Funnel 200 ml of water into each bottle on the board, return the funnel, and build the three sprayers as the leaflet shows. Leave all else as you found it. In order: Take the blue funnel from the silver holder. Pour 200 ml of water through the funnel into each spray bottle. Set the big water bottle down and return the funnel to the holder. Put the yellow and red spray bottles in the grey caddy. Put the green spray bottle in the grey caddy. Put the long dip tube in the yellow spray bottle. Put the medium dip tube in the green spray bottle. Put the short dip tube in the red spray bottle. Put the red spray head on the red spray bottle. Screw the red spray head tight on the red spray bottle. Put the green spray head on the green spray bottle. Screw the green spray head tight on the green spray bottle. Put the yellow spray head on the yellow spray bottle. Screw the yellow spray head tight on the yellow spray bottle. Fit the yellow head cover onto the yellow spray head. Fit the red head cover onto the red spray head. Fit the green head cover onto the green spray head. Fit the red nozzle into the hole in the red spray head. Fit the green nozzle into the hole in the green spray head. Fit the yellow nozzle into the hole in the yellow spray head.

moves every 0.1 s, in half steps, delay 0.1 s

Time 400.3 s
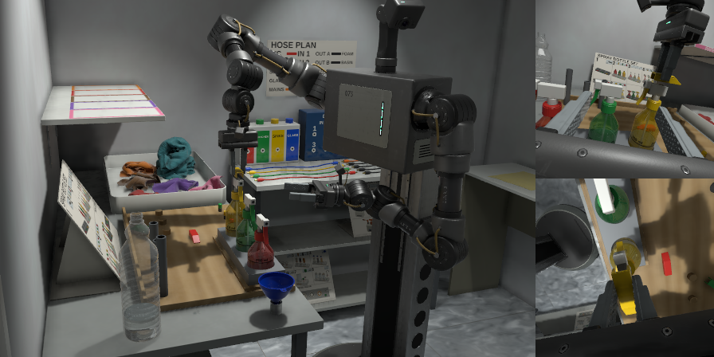C517 R481615629500600500406500467021e469514681 L518622612401491487487500599086e630654586

hold
hold
hold
hold
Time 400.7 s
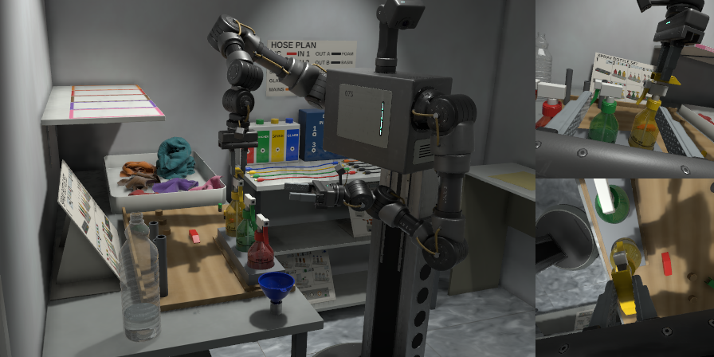C517 R481615629500600500406500467021e469514681 L518622612401491487487500599086e630654586

hold
hold
hold
hold
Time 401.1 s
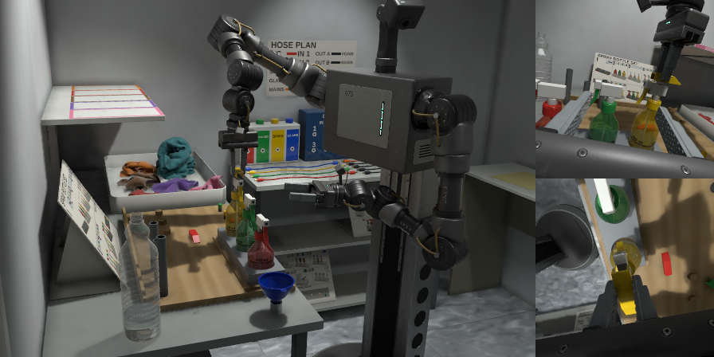C517 R481615629500600500406500467021e469514681 L518622612401491487487500599086e630654586

hold
hold
hold
hold
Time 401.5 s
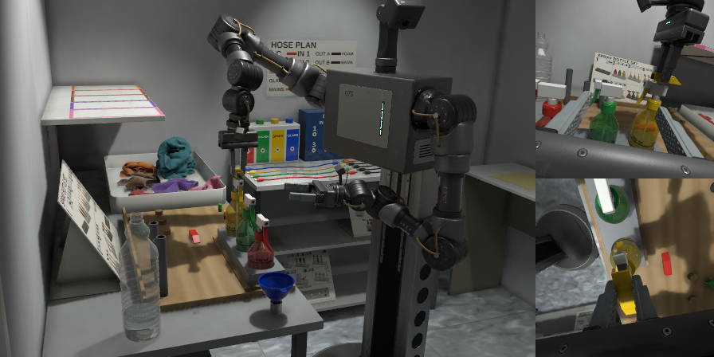C517 R481615629500600500406500467021e469514681 L518622612401491487487500599086e630654586

hold
hold
hold
hold
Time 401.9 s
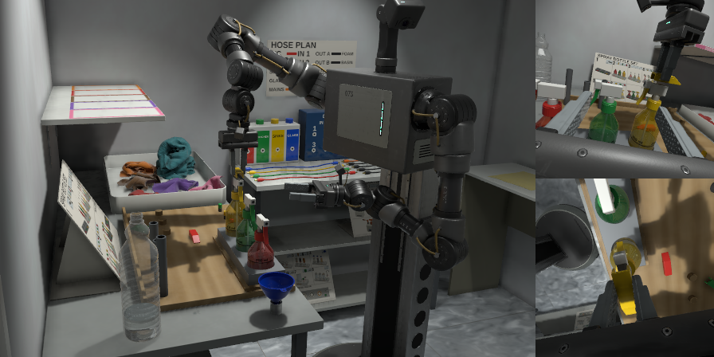C517 R481615629500600500406500467021e469514681 L518622612401491487487500599086e630654586

hold
hold
hold
hold
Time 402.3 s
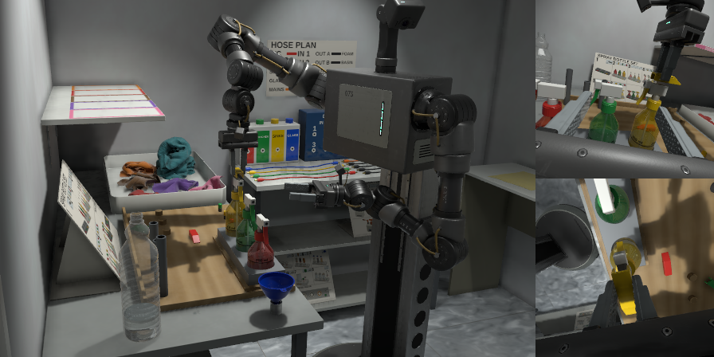C517 R481615629500600500406500467021e469514681 L518622612401491487487500599086e630654586

hold
hold
hold
hold
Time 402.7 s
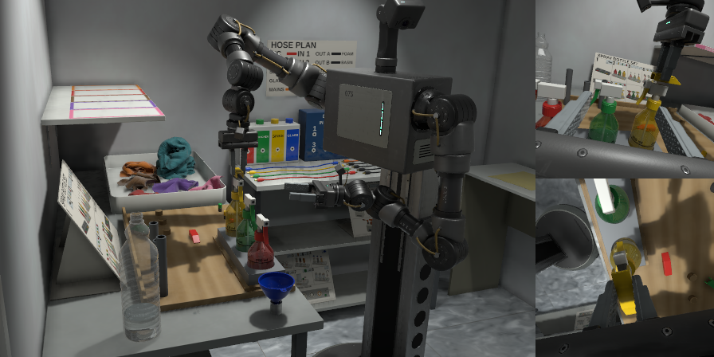C517 R481615629500600500406500467021e469514681 L518622612401491487487500599086e630654586

hold
hold
hold
hold
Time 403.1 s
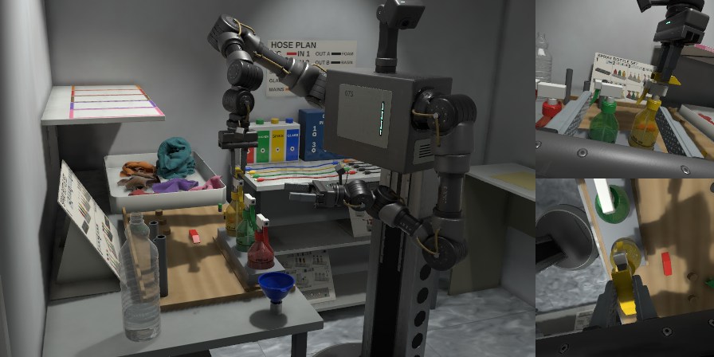C517 R481615629500600500406500467021e469514681 L518622612401491487487500599086e630654586

hold
hold
hold
hold
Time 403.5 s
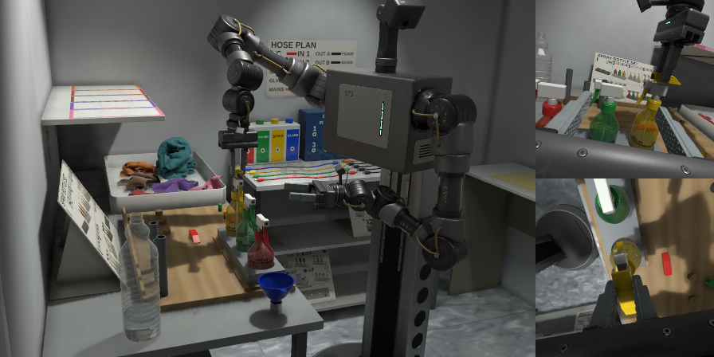C517 R481615629500600500406500467021e469514681 L518622612401491487487500599086e630654586

hold
hold
hold
hold
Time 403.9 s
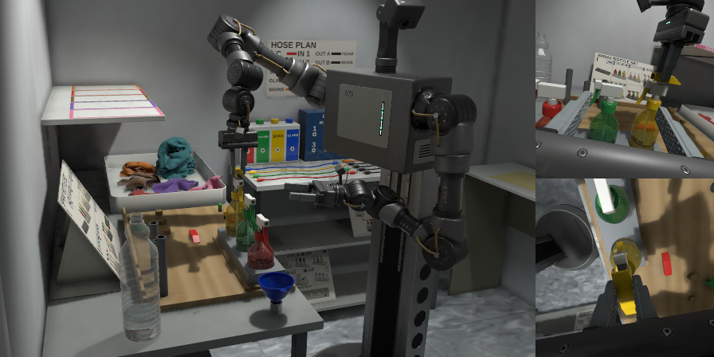C517 R481615629500600500406500467021e469514681 L518622612401491487487500599086e630654586

hold
hold
hold
hold
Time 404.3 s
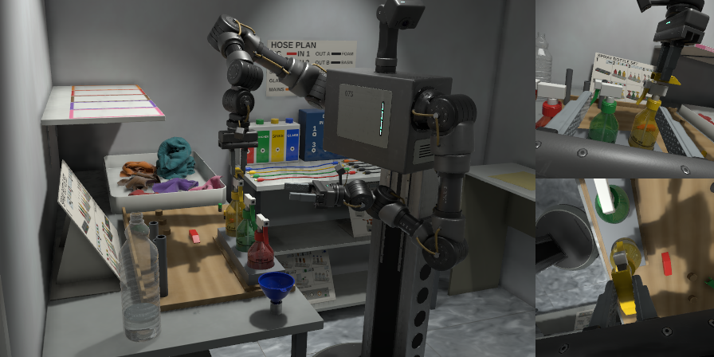C517 R481615629500600500406500467021e469514681 L518622612401491487487500599086e630654586

hold
hold
hold
hold
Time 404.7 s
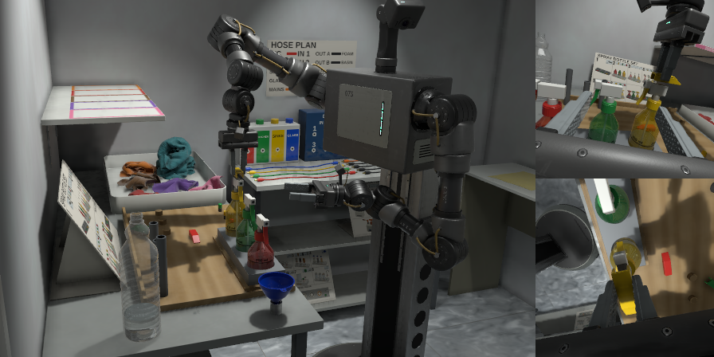C517 R481615629500600500406500467021e469514681 L518622612401491487487500599086e630654586

hold
hold
hold
hold
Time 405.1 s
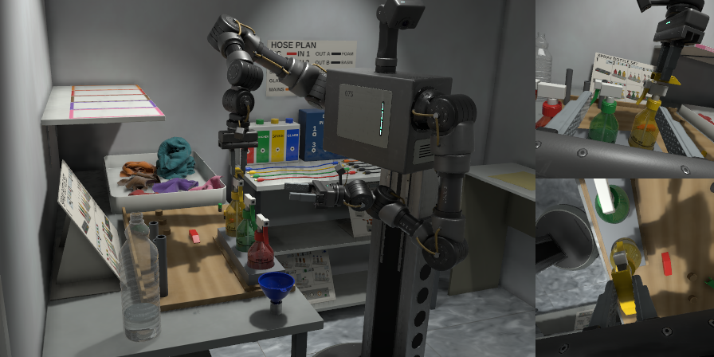C517 R481615629500600500406500467021e469514681 L518622612401491487487500599086e630654586

hold
hold
hold
hold
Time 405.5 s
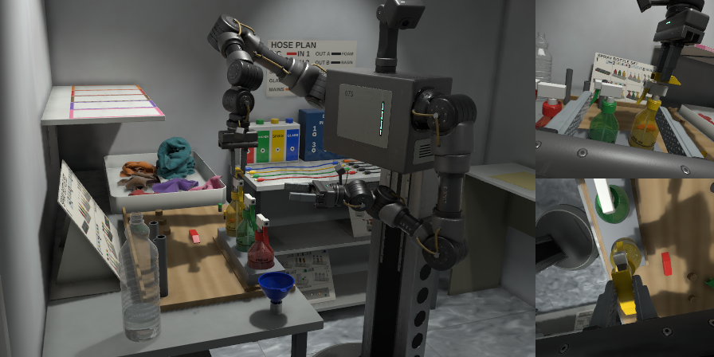C517 R481615629500600500406500467021e469514681 L518622612401491487487500599086e630654586

hold
hold
hold
hold
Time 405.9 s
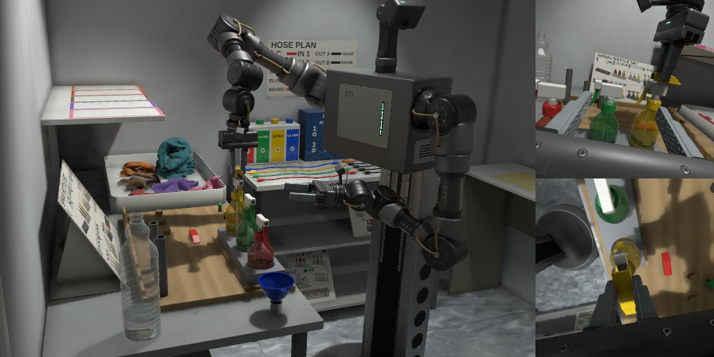C517 R481615629500600500406500467021e469514681 L518622612401491487487500599086e630654586

hold
hold
hold
hold
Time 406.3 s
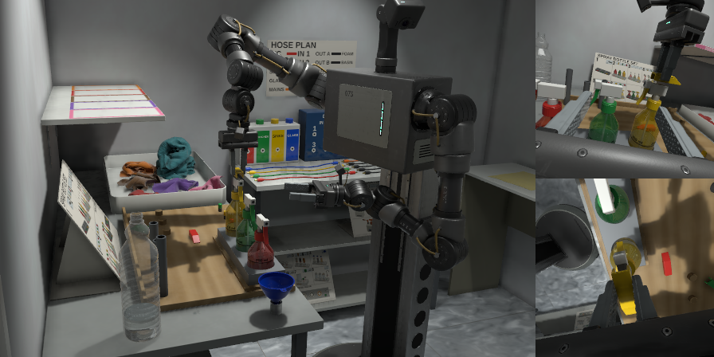C517 R481615629500600500406500467021e469514681 L518622612401491487487500599086e630654586

hold
hold
hold
R500504500
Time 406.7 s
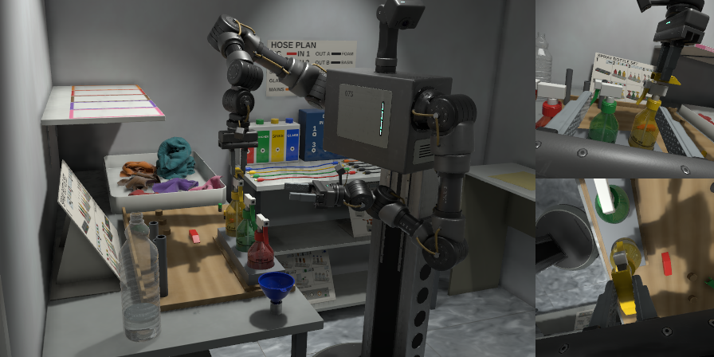C517 R481615629500600500406500467021e469514681 L518622612401491487487500599086e630654586

R500506500
R500508500
R500508500
R500508500
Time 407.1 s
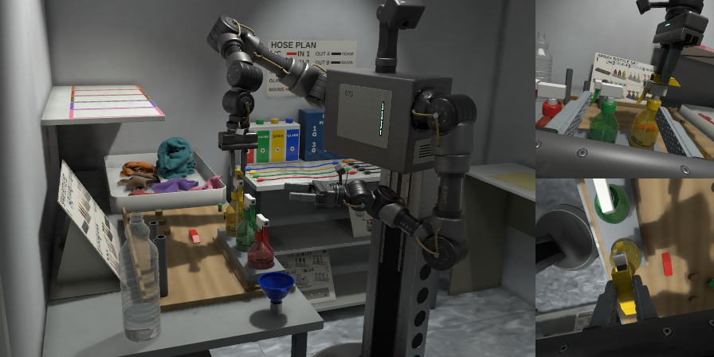C517 R481616629500600500406500467021e468515681 L518622612401491487487500599086e630654586

R500508500
R500508500
R500508500
R500512500
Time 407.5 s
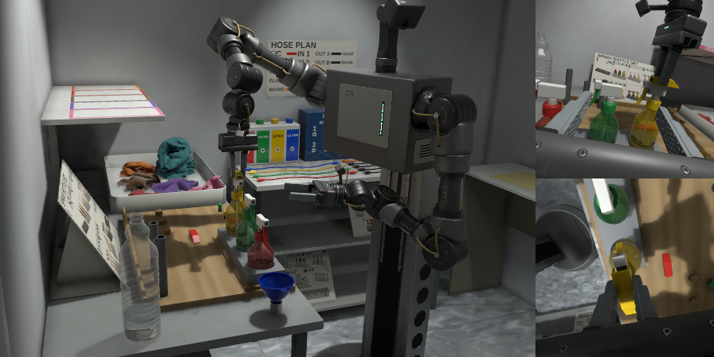C517 R481617628500600500406500467021e468516681 L518622612401491487487500599086e630654586

R500500500
hold
hold
hold
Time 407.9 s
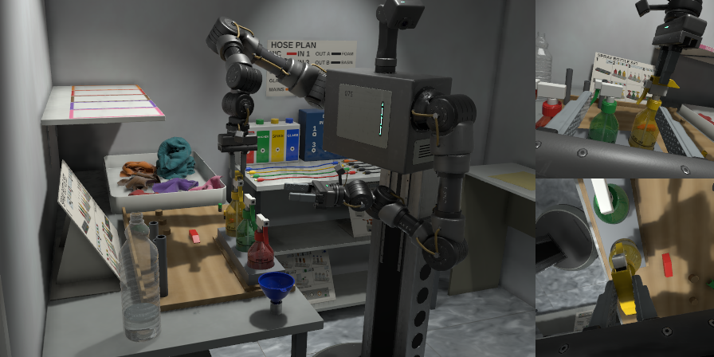C517 R481617628500600500406500467021e468516680 L518622612401491487487500599086e630654586

hold
hold
hold
hold
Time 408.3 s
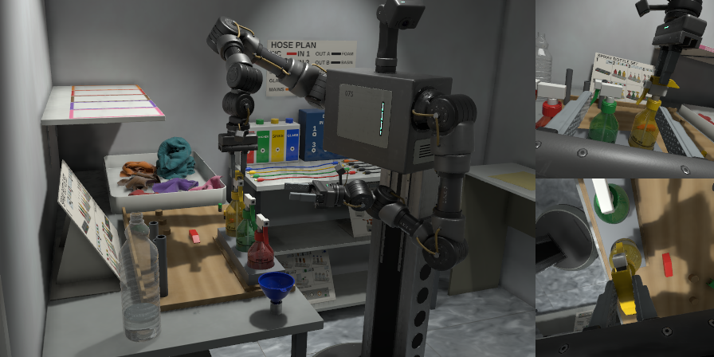C517 R481617628500600500406500467021e468516680 L518622612401491487487500599086e630654586

hold
hold
hold
hold
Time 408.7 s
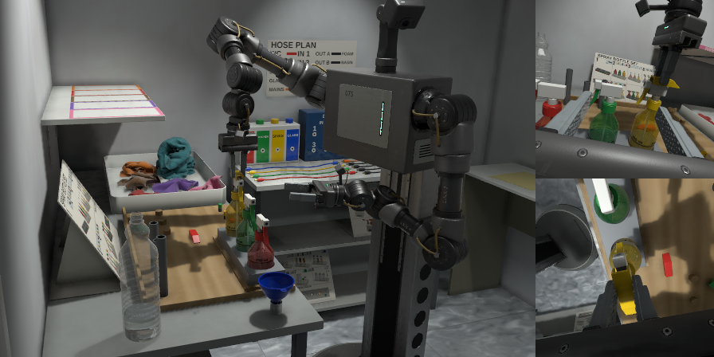C517 R481617628500600500406500467021e468516680 L518622612401491487487500599086e630654586

hold
hold
hold
hold
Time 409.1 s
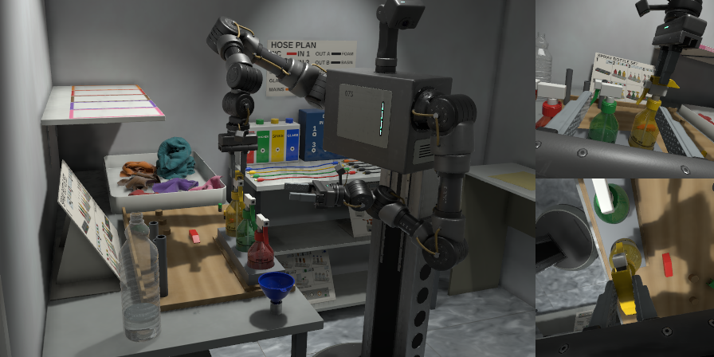C517 R481617628500600500406500467021e468516680 L518622612401491487487500599086e630654586

hold
hold
hold
hold
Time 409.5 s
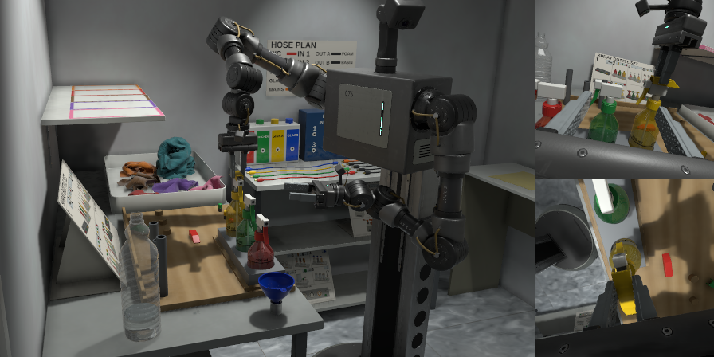C517 R481617628500600500406500467021e468516680 L518622612401491487487500599086e630654586

hold
hold
hold
hold
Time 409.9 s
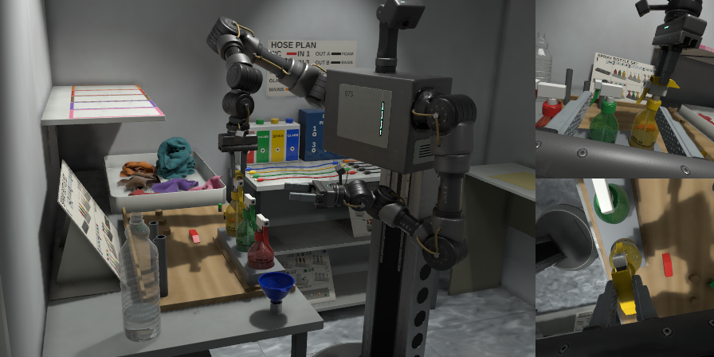C517 R481617628500600500406500467021e468516680 L518622612401491487487500599086e630654586

hold
hold
hold
hold
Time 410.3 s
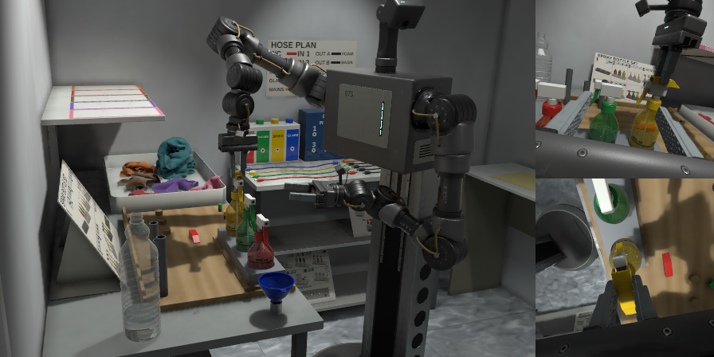C517 R481617628500600500406500467021e468516680 L518622612401491487487500599086e630654586

hold
hold
hold
hold
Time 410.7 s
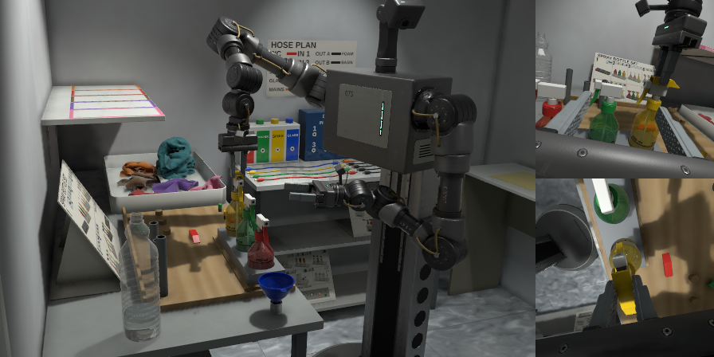C517 R481617628500600500406500467021e468516680 L518622612401491487487500599086e630654586

hold
hold
hold
hold
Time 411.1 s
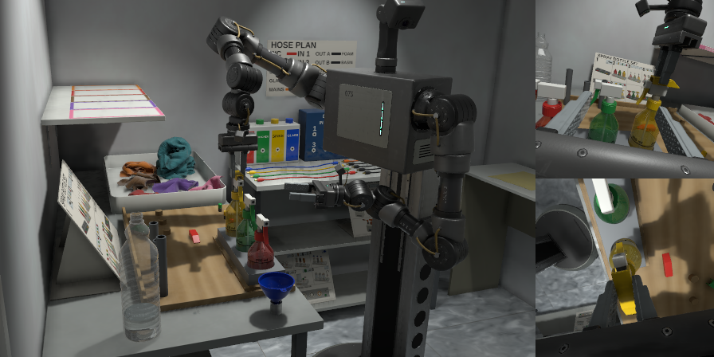C517 R481617628500600500406500467021e468516680 L518622612401491487487500599086e630654586

hold
hold
hold
hold
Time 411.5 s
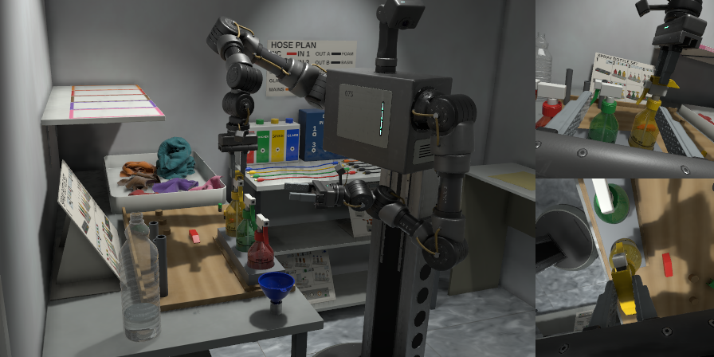C517 R481617628500600500406500467021e468516680 L518622612401491487487500599086e630654586

hold
hold
hold
hold
